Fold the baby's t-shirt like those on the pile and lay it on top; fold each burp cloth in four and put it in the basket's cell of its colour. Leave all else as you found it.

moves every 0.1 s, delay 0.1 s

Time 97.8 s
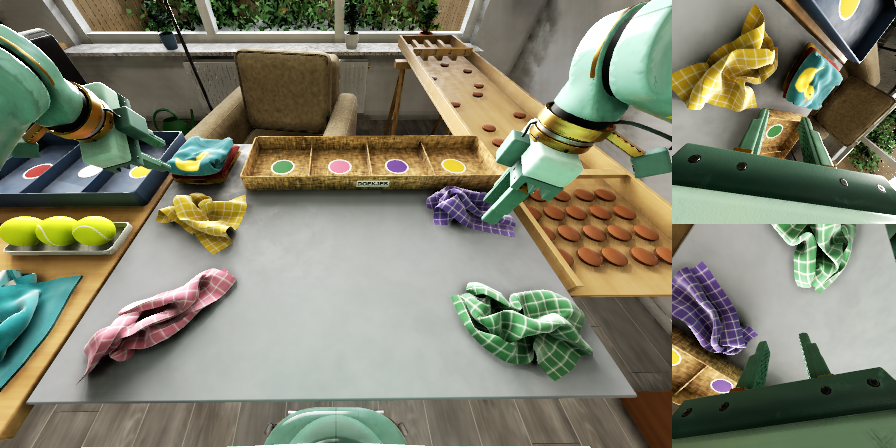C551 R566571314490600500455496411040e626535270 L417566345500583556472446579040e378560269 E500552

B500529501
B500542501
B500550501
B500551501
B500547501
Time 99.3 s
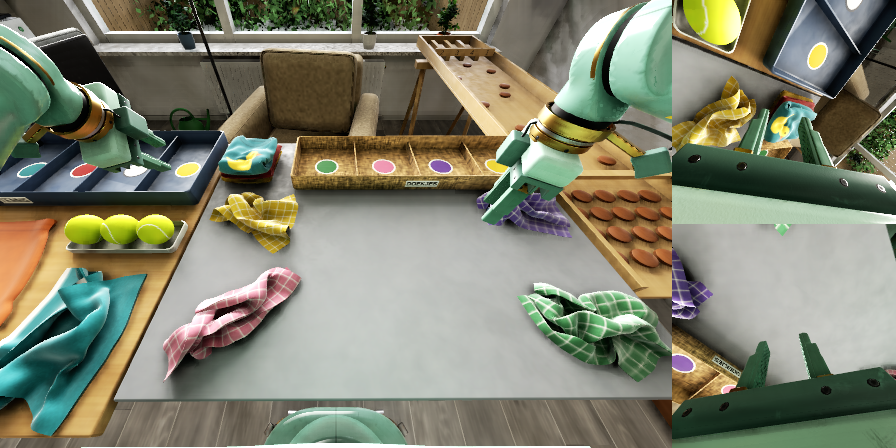C551 R566571314490600500455496411040e626535270 L417566345500583556472446579040e378560269 E500552

hold
R495500499500504500500 L505500500499503501500
R489500499500509499503 L511500501498507503503
R482501499499514499500 L516501503496510505500
R478501499499517499495 L519502503495512506495
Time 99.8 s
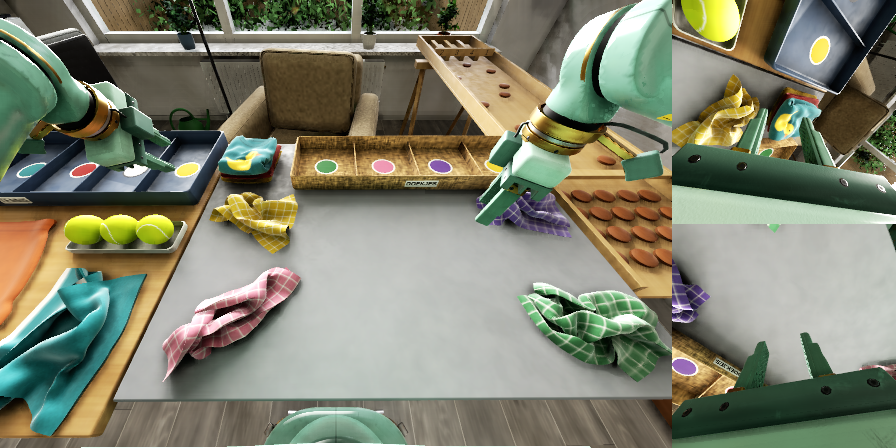C551 R564571314491600500447496415043e625534272 L420566345501584555479447582043e379560270 E500552

R475503499499519499500 L521503503494514506500
R474503500499519498500 L522503503495514506496
R473503500499519498500 L521504503495514506500
R472503500500519499500 L520505503495514506500
R471505499500519499500 L520505503494514506500
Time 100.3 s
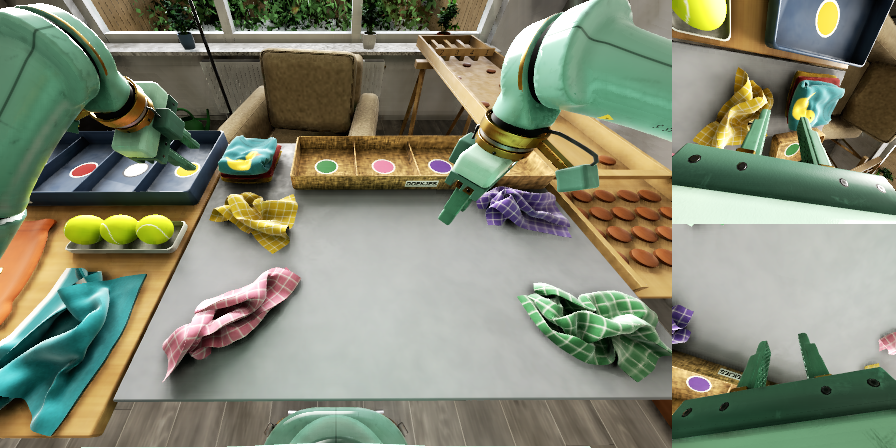C552 R550573314495600501422496438038e618530281 L430568347504589545506455589036e386559279 E500552

R471505499499519499497 L520505503494514506500
R471505499499519499500 L520505503495514506500
R470505500500519499500 L519506503495514506497e518501514
R470505499500519499500 L518506503495513506500
R469505499499519499500 L518506503495513506500
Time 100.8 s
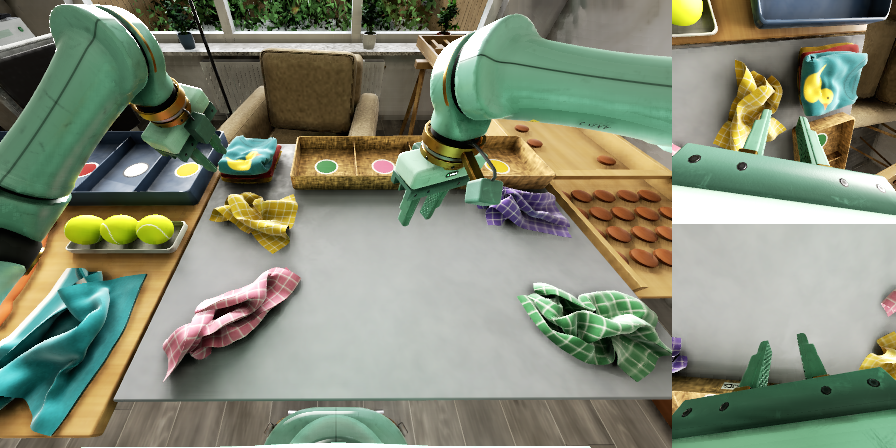C551 R535576314498600501405498468035e606526290 L440571349504594535533466588033e394558287 E500552

R468505499499519499500 L518507503495514506500
R469506499499517499503e471497514 L516507502495513505500e513495511
R480503499500511500500 L510504501497508503500e503488506
R493501499500504501495 L504501500e493481501
Le488477498
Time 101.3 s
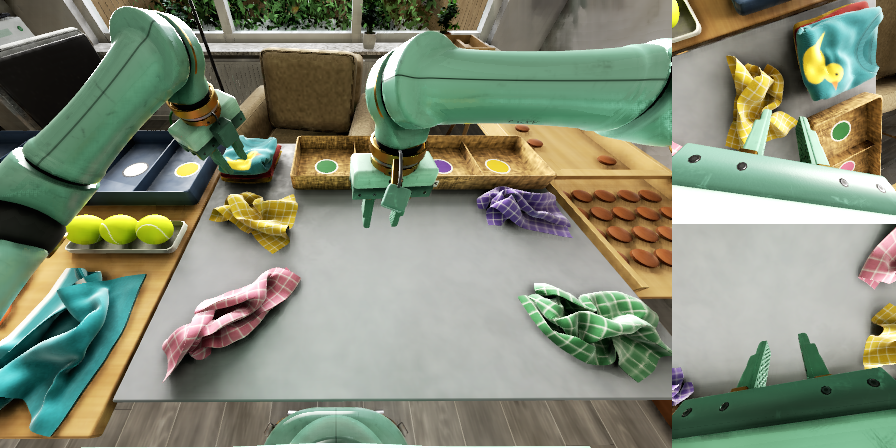C552 R521578313500600500400500495037e591522297 L448574351501596527552477582033e401555292 E500552

Le488476497
R499499500500500500500 L500499500500501500503e491477497
R489501500500506499500 L505501501498505501500e500485502
R476505500500514499500 L512505502496510503497e511495508
R466507501500518500500 L516509503495514503500
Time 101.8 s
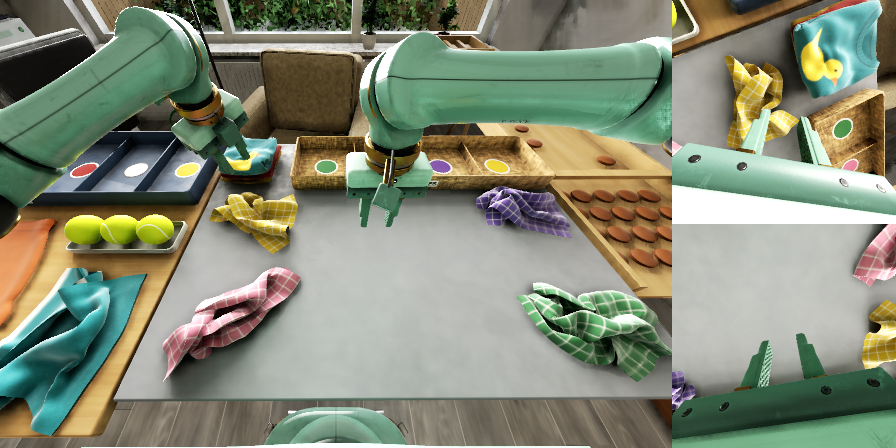C551 R518579313500600500400500501033e590522298 L449574351501597525556479580036e397544292 E500552

R464507502500519500500 L517509503495515502500
R464507502501519500500 L517509502494515502500
R462508503501519501500 L517511503494515502500
R461510504501519501500 L516513503495515502500
R459511505500519501500 L516513504495514502500
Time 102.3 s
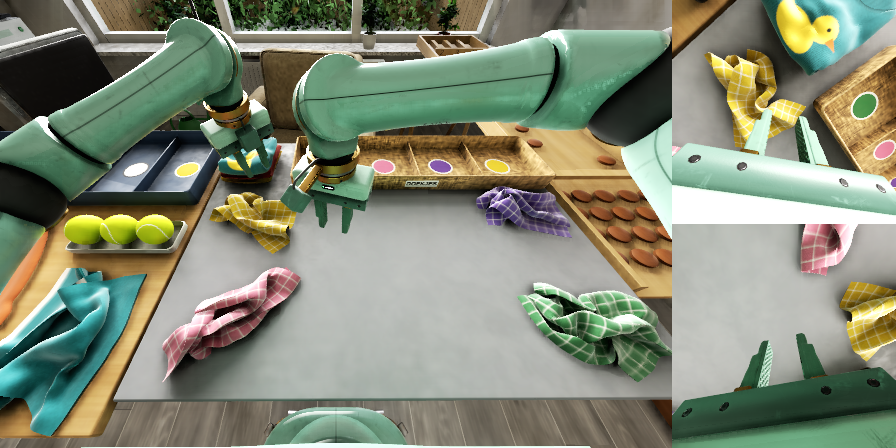C551 R499583315500600499406500535033e571520302 L458580353502599514577489563032e406546297 E500552

R459511505500519500500 L516513503495514502500
R459511506501519501500 L516514503495515502500
R458512506501520501500 L515515503495515501500
R457512506501519501500 L514514504495515501500
R464511505501516500500 L511512503496512502500
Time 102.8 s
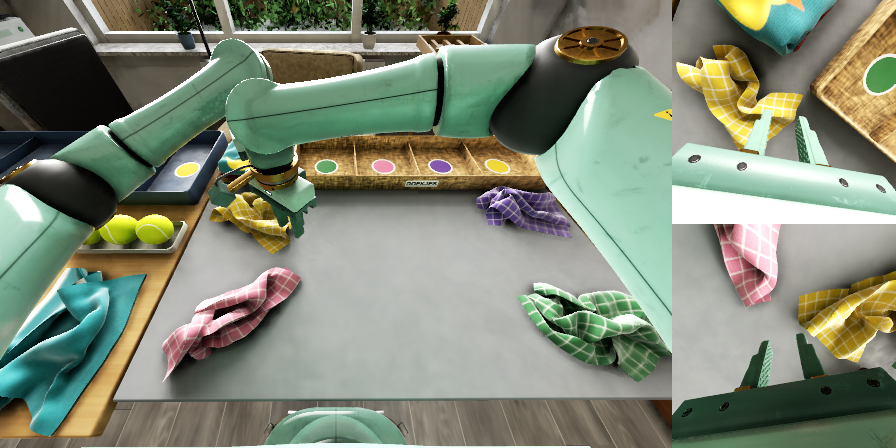C552 R477590318500600499424501565033e549522302 L466588356502600503591497541032e417550301 E500552

R473508503501511501500 L509509502497509501500
R485503502501506501500
R494501500 L502501500500502500500
hold
hold
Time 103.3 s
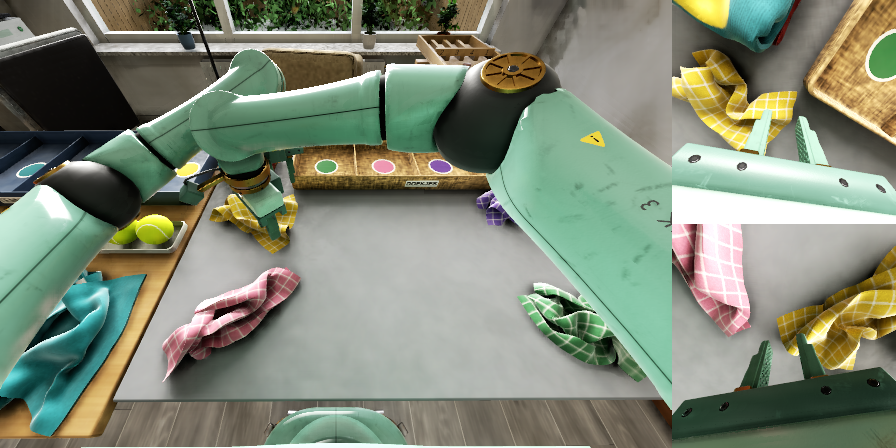C551 R468593319500600500434500575033e536525299 L469591357500600499595500530032e424551302 E500552

R500499500
L500499499
R500501499 L500500499
R500505499 L501505499
R500510500 L501510500
R500515500 L501515500
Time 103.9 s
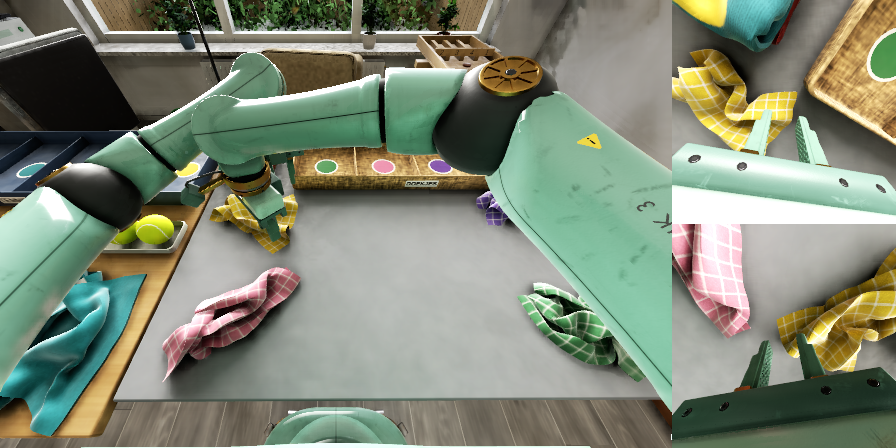C551 R468594319500600500434500575033e536525300 L469593357500600500595500531032e424552302 E500552

R500518500 L501517500
R500519499 L501518500
R500518499 L501518500
R500518500 L501519499
R500517500 L501517499
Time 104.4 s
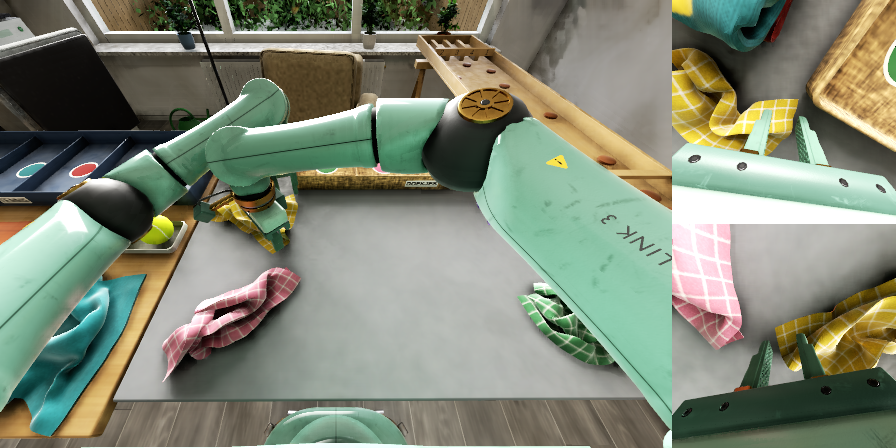C552 R467604319500600500434500575033e535531300 L469602357500600499595500531032e425557301 E500552

R500513499 L501513499
R500508499 L501508500
hold
hold
hold
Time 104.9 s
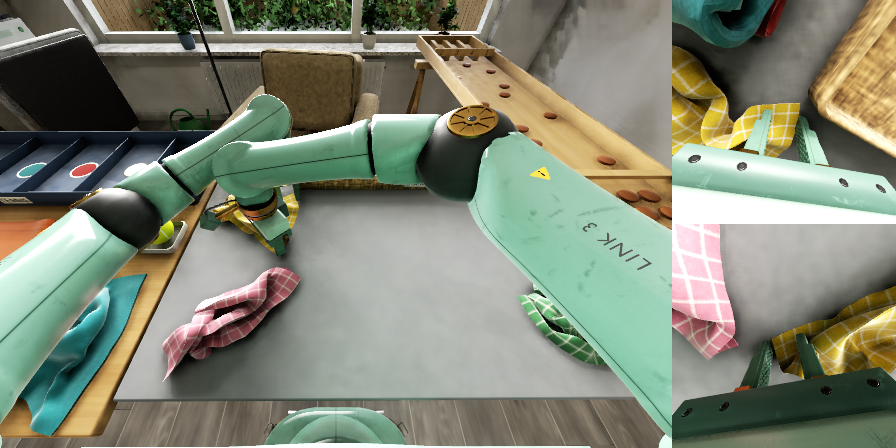C551 R467608320500600500434499575033e534534300 L470607357500600500595500531032e426561300 E500552

R501502500500500500494 L500499499500500500492
hold
hold
R501502500499500499504 L500500500500500500503
hold
R500502499
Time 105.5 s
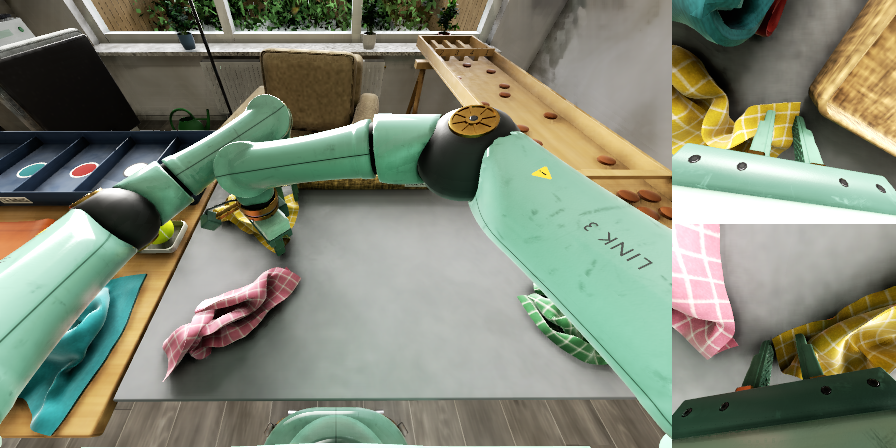C551 R467608320499600500434499575027e534535300 L470607357500600500595500531027e426561300 E500552

hold
hold
hold
R501502499
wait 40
R501502499500500500492 L500499500500500500492
hold
hold
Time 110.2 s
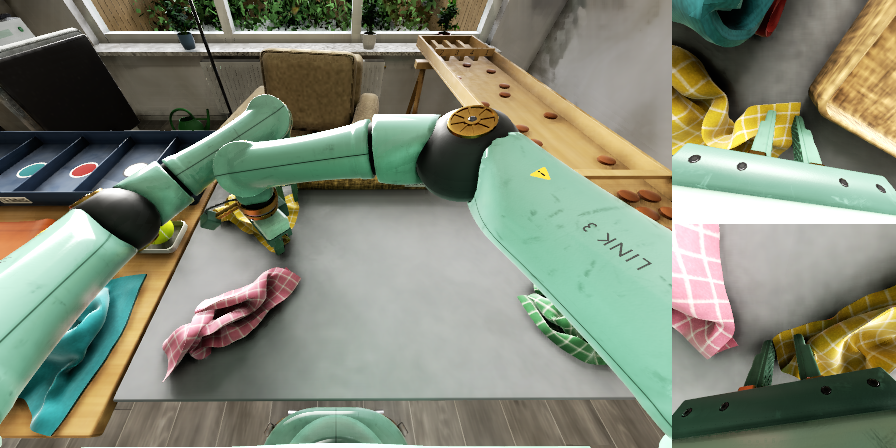C551 R467608320499600500434499575025e534535300 L470607357500600499595500531019e426561300 E500552

hold
R501502499500500499496 L500500499500500500497
hold
hold
hold
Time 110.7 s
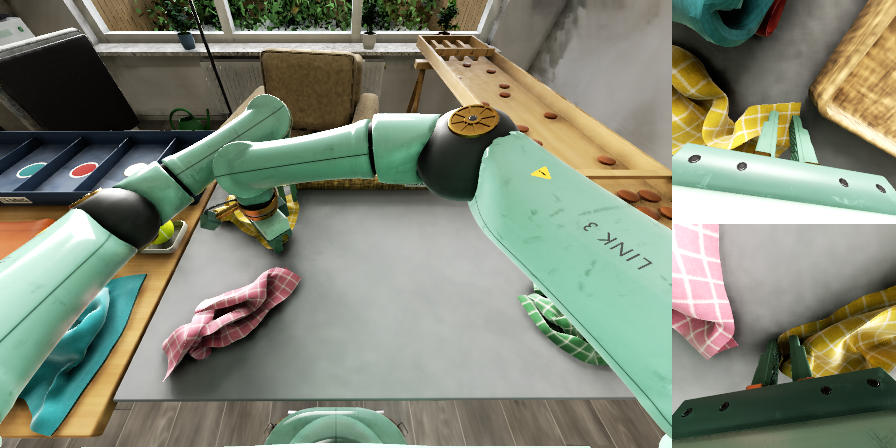C551 R467608320500600501434499575015e534534300 L470607357500600499595500531016e426561300 E500552

R501502499499500500494 L500499500500500500495
hold
hold
L500500500
R500502499500500499497 L500500500500500500497
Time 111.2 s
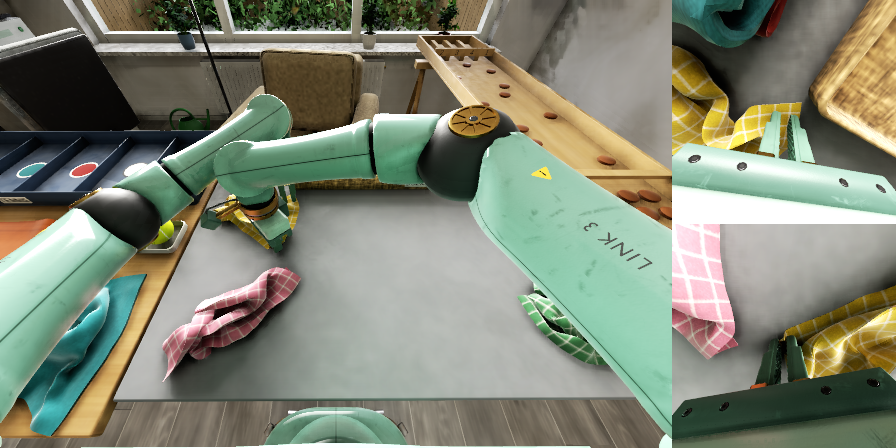C551 R467608320499600500434500575009e535535300 L470607357500600499595500531011e426561300 E500552

hold
R501502500500500500504 L500500500500500500497
R501502500500500500495
hold
L500499499
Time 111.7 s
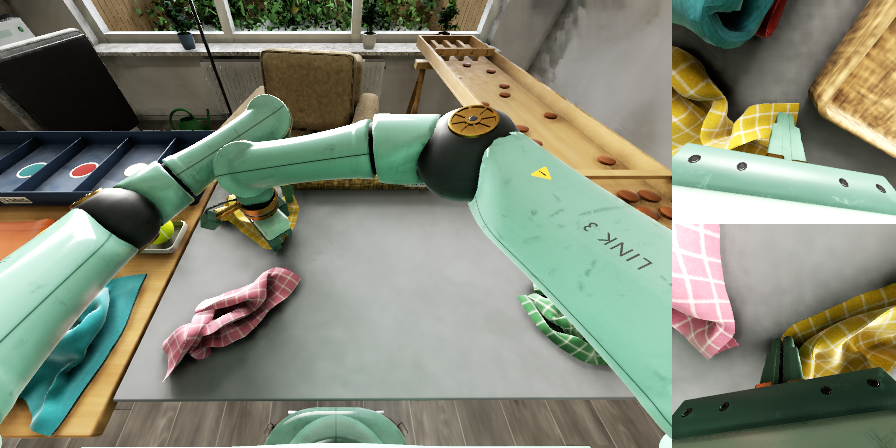C551 R467608320499600500434500575002e534535300 L470607357500600499595500531000e426561300 E500552

hold
hold
hold
hold
hold
hold
hold
hold
hold
hold
hold
hold
L500500500
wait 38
L500493500500497500509
L499486500500494500530
L497485502500495500500
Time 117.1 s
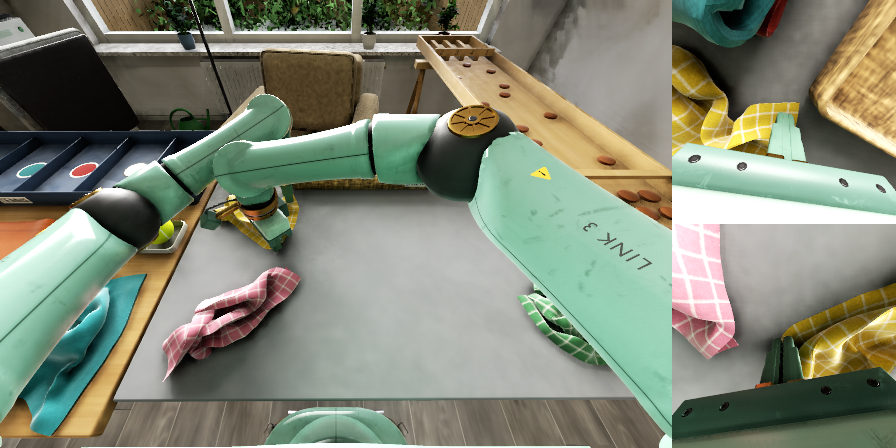C551 R467608320500600500434500575002e534534300 L470606357500600499595500532008e426560301 E500552

L496489504500498500514
hold
L499499501
L500503500
L500505500
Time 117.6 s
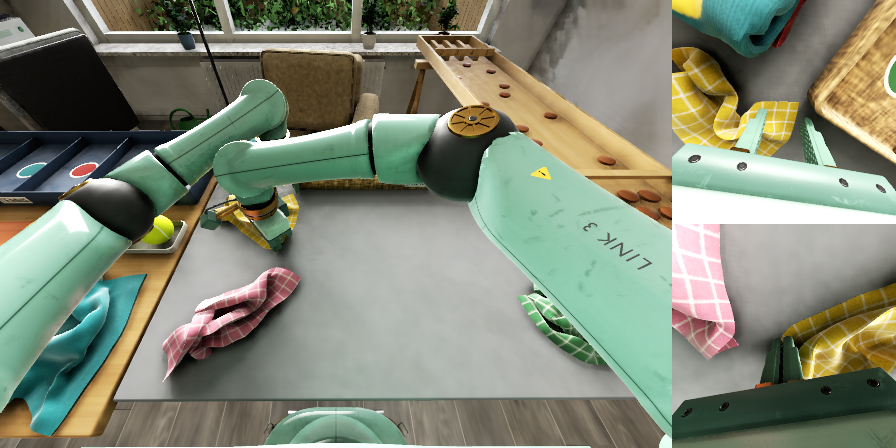C551 R467608320500600500434500575002e534535300 L469602358500600499593500536044e425557301 E500552

L500508500
L500510500
L500510500
L500508500
L500505500
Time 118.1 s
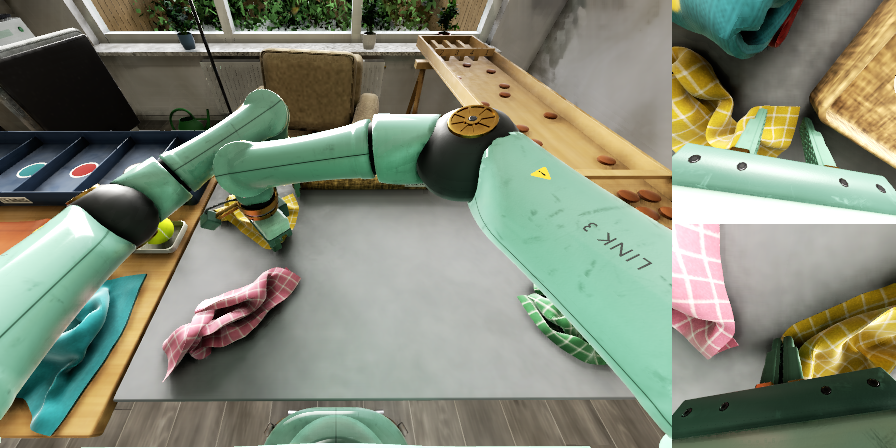C551 R467608320500600500434500575002e534535300 L469606358500600499593500536044e426560301 E500552

hold
hold
hold
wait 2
L499500500
hold
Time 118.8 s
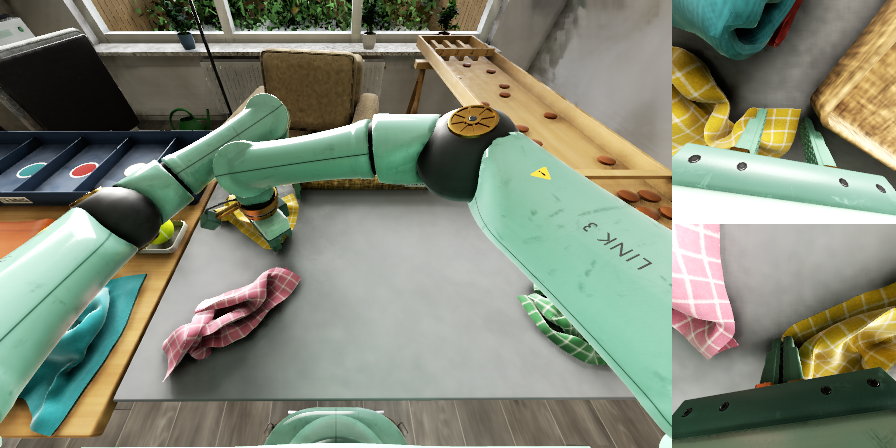C551 R467608320500600500434500575002e534535300 L469607358500600499593500536044e426560301 E500552

hold
hold
L500500500500500500494
hold
L499499499
hold
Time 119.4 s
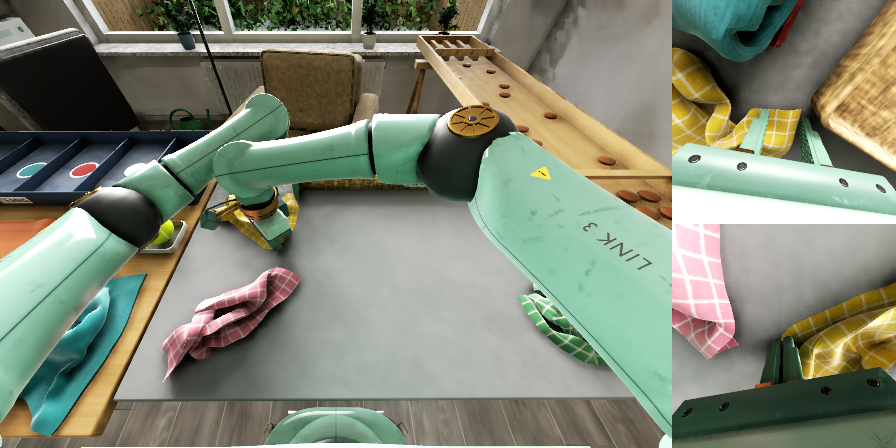C551 R467608320500600500434500575002e534535300 L468608358500600499593500536038e426560301 E500552

L500500500
hold
hold
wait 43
L500500499500500500490
L499500499500500500490
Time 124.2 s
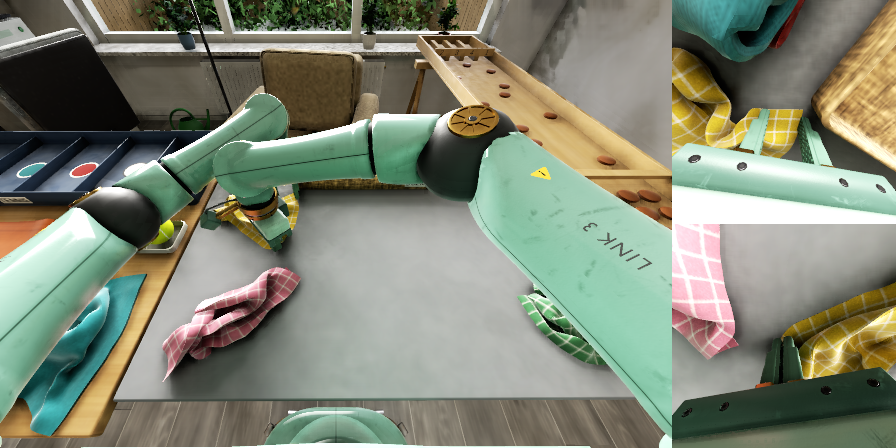C551 R467608320500600500434500575002e534535300 L468608358500600499593500536038e426560301 E500552

hold
L500500500500500500503
L500500500500500500496
hold
hold
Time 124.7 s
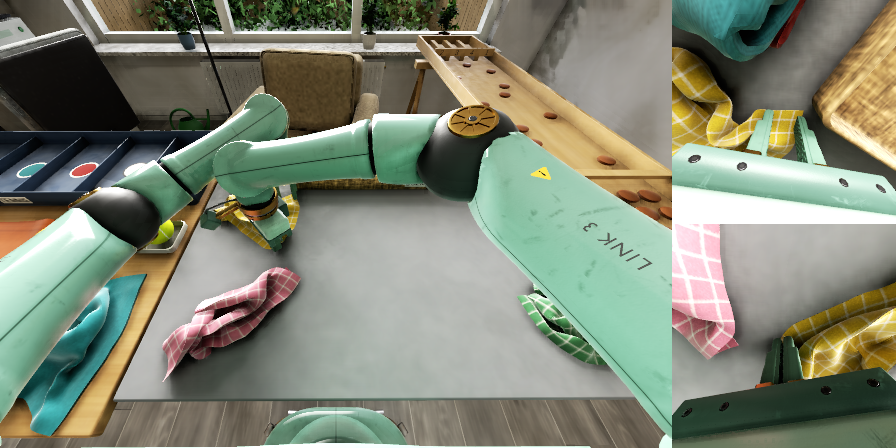C551 R467608320500600500434500575002e534535300 L468608358500600499593500536024e426560301 E500552

hold
L499500499500500500492
hold
L500500499500500500503
L500500500
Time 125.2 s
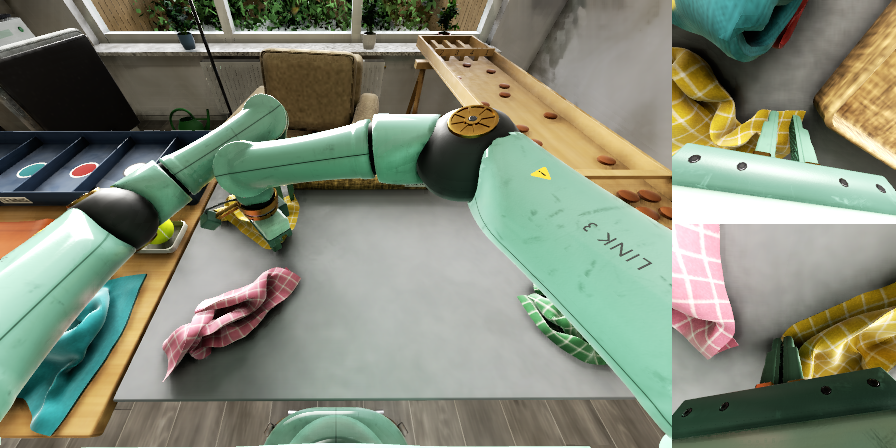C551 R467608320500600500434500575002e534535300 L468608358500600499593500536016e425561300 E500552

L500500500500500500493
L499500500500500500491
hold
hold
L500500499500500500497
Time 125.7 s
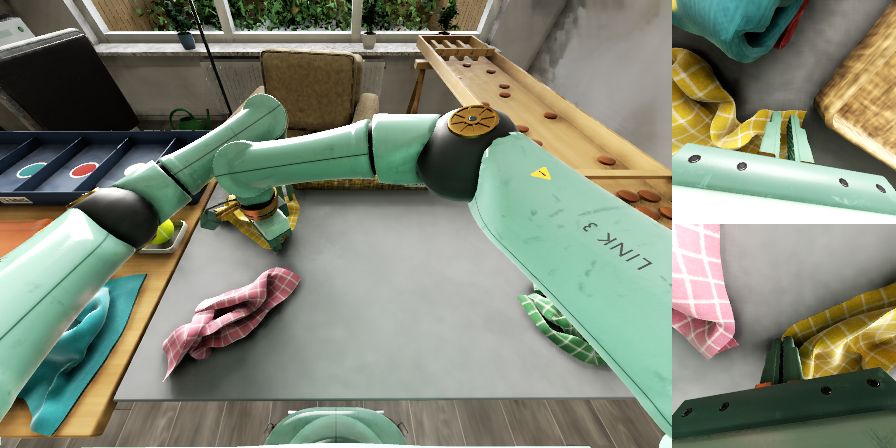C551 R467608320500600500434500575002e534535300 L468608358500600499593500536010e425561300 E500552

hold
L499500500500500500504
L499500500500500500495
hold
hold
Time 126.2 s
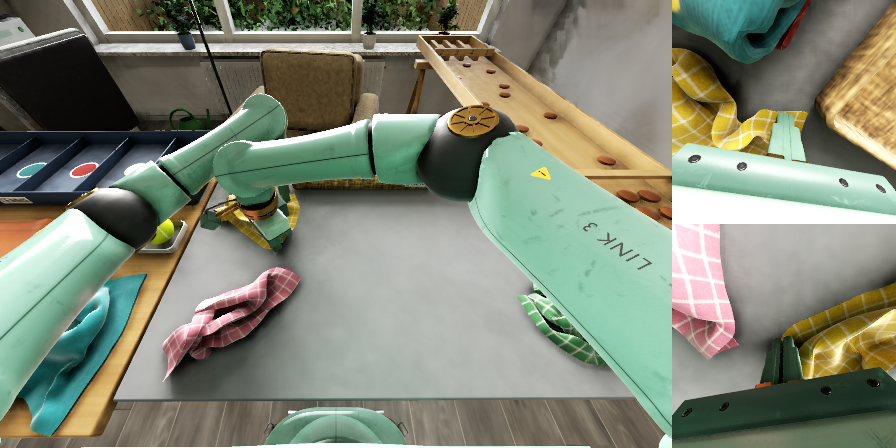C551 R467608320500600500434500575002e534535300 L467608358500600499593500536000e425561300 E500552

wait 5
L500492499499500502514
L500484499499500503535
L502480499
L504482499500500501522
L503488499
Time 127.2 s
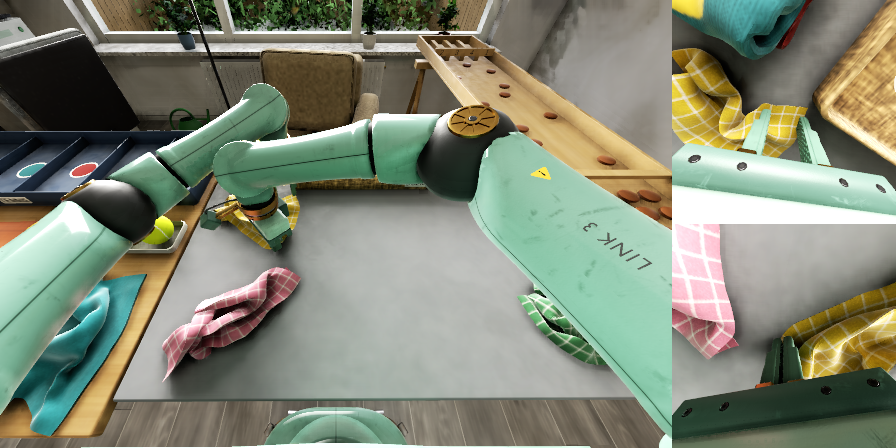C551 R467608320500600500434500575002e534535300 L468602358498600499593503536035e425557301 E500552

hold
L500502499
L500507499
L500512499
L500515500
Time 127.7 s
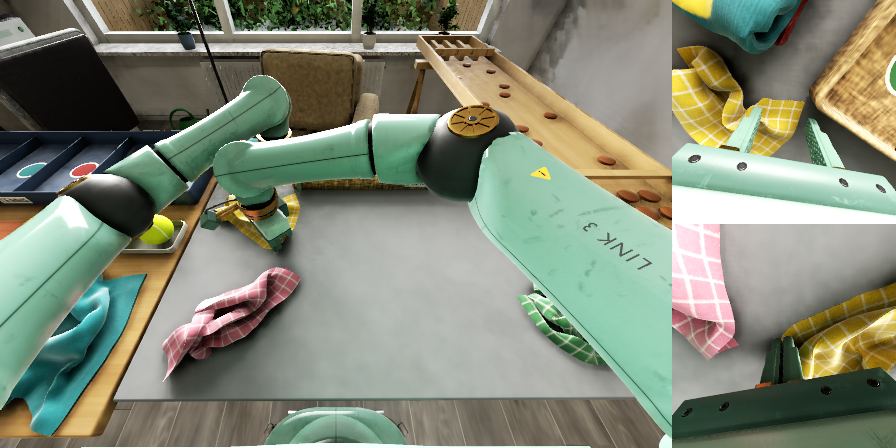C551 R467608320500600500434500575002e534535300 L468601357497600499593503536057e426556302 E500552

L500515500
L500514499
L500508499
L500503500
hold
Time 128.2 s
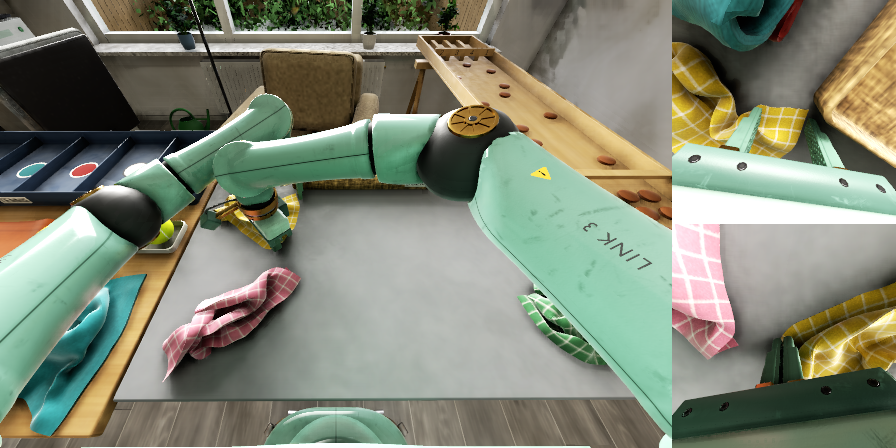C551 R467608320500600500434500575002e534534300 L468608357497600499593503536057e426560301 E500552

hold
L499500500500500500495
L498500499500500500490
L498500499
L498500499500500500493
L498500499
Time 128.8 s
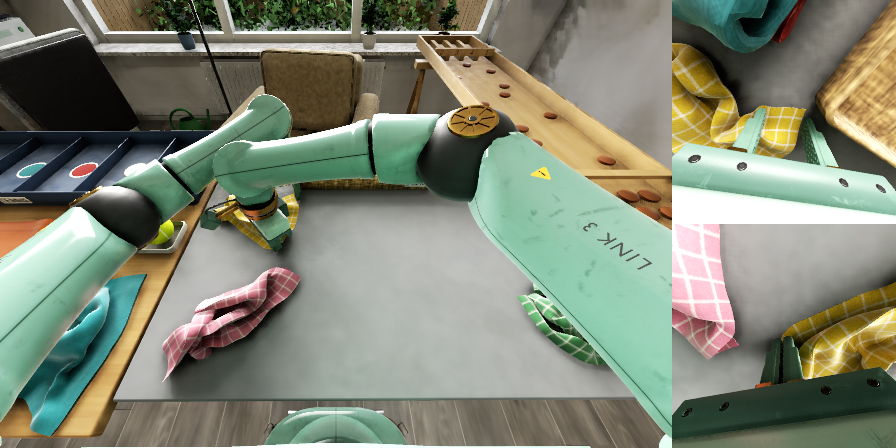C551 R467608320500600500434500575002e534535300 L468608357497600499593503536047e426560301 E500552

L498500499500500500496
L498500499
hold
hold
hold
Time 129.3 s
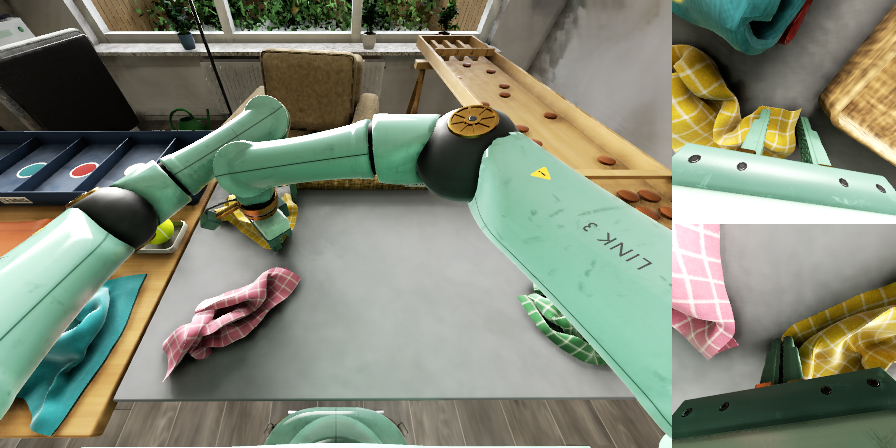C551 R467608320500600500434500575002e534535300 L467608357497600499593503536036e425560300 E500552

L499500500500500500492
L498500499500500500490
L497500499500500500495
L498500499500500500490
L498500499
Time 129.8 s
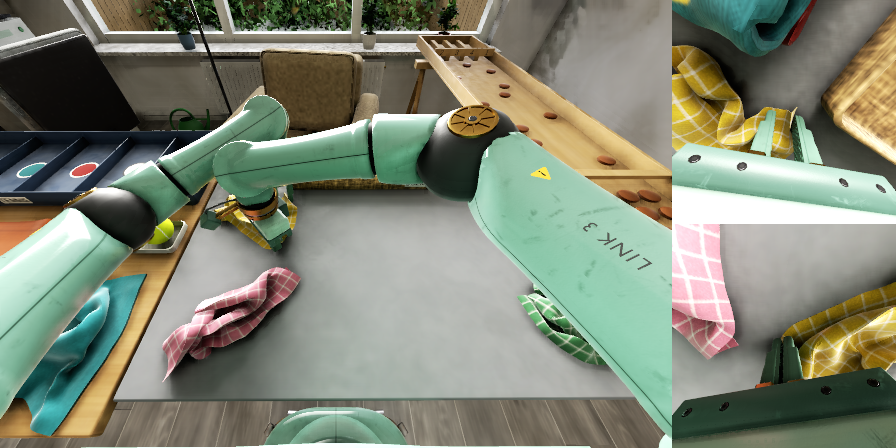C551 R467608320500600500434500575002e534535300 L466608357497600499593503536016e424560300 E500552

L498500499500500500494
hold
L499500499500500500497
L498500499
L498501499500500500495
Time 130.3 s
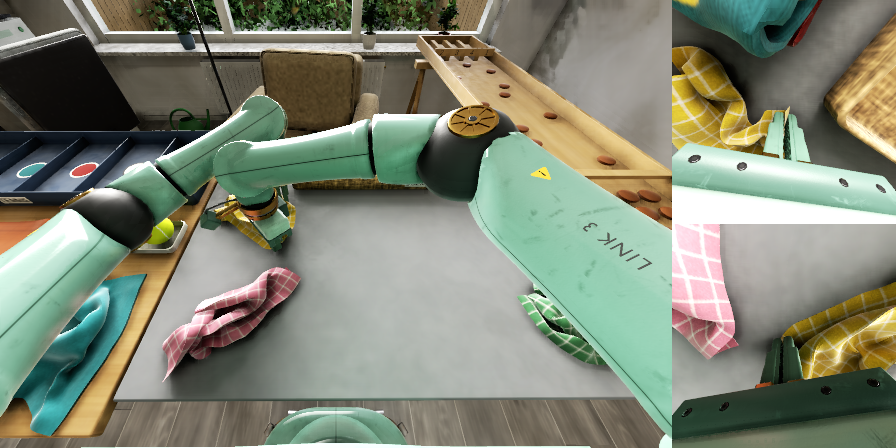C551 R467608320500600500434500575002e534535300 L466608356497600499593503536004e423560300 E500552

hold
L499501499
hold
hold
L499501500
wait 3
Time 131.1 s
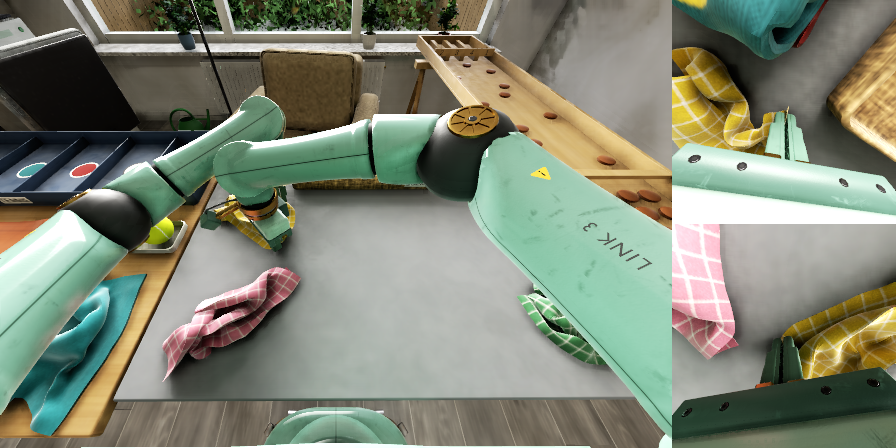C551 R467608320500600500434500575002e534535300 L465608356497600499593503536002e422561300 E500552

R505491498500496500500 L500489500500498499500
R511479497500492500500 L501477500500496499500
R514471497500490500500 L502469501500496499500
R514471496499490499500 L502470500500496499500
R514472497499489499500 L502472501500495499500
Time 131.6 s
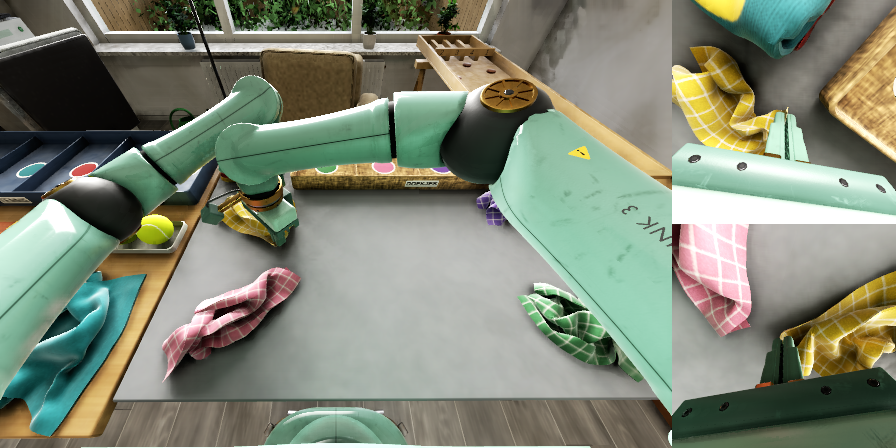C551 R472600319499600500426499568002e539530302 L465598356499600499591502540002e422556301 E500552

R514473497500489500500 L502473500501495499500
R516473498500490500500 L503473500501496500500
R517473498500490499500 L504474500501496500500
R518474499500488499500 L504475500501494499500
R518475500500486499500 L504475500502493499500
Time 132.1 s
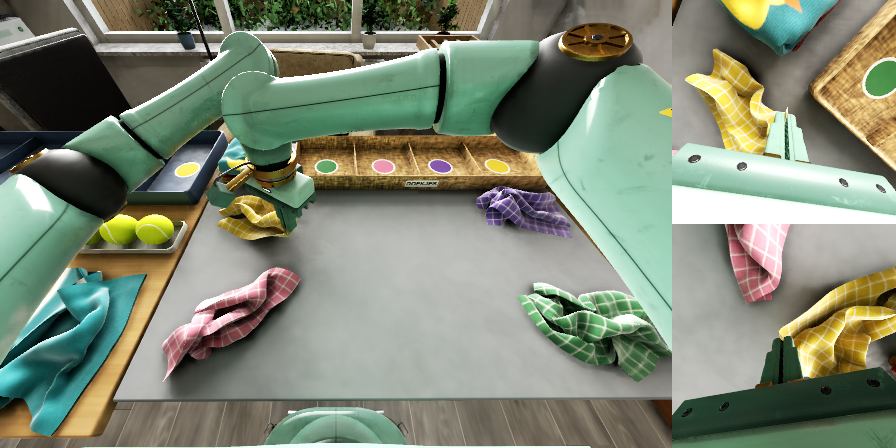C552 R480586318500600501415499552002e549521302 L467585356500600500588500548002e421547302 E500552

R519476501500485499500 L505475499503492499500
R520476501501485499500e521494500 L505475499503492499500
R521476501501485499500e520495500 L506476499503492499500
R521477502501485499500e521492498 L507476499503492499500
R521478502501485499500 L507477498504492500500
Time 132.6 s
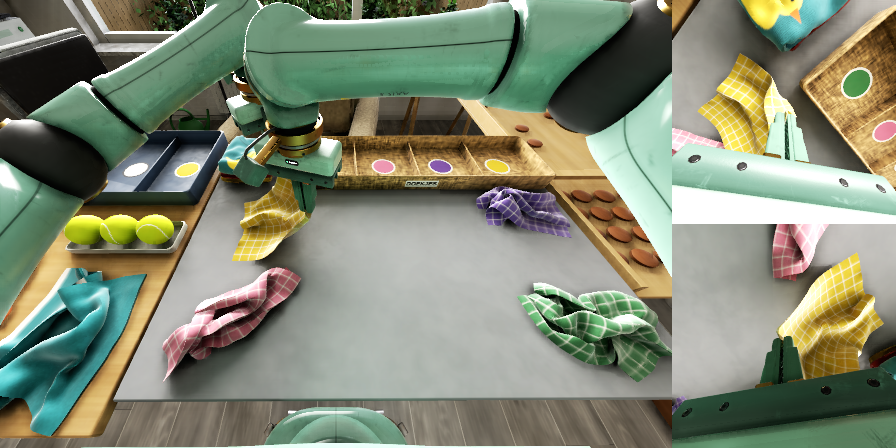C552 R490573318500600502404500527002e559516302 L469572356501600505580496560002e421539303 E500552

R522478502501485500500 L507477498504492500500
R522479502501485499500 L508479498503492499500
R522480503501486499500 L508479498503492499500
R521481502500486499500 L507480498503492499500
R521481503501485499500 L507481498504492499500
